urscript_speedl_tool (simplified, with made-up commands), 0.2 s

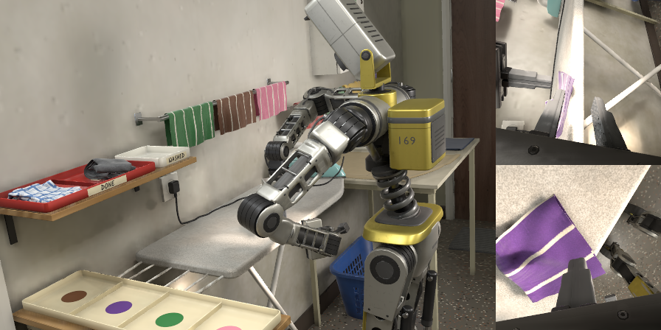R 53 589 1712, 0 100 0, 99 0 14, 0. L 105 626 1607, -24 22 94, 6 97 -22, 35. Base. Camera 1513, -2 24 97, 99 10 0

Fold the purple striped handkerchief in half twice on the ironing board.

right: speedl(in_tool([0.001, 0.000, 0.027, 0.00, 0.00, 0.00]), a=5)
right: rq_move(255)
left: speedl(in_tool([0.000, 0.000, 0.000, 0.00, 0.00, 0.00]), a=5)
left: rq_move(174)
set_base([0.000, 0.000, 0.00])
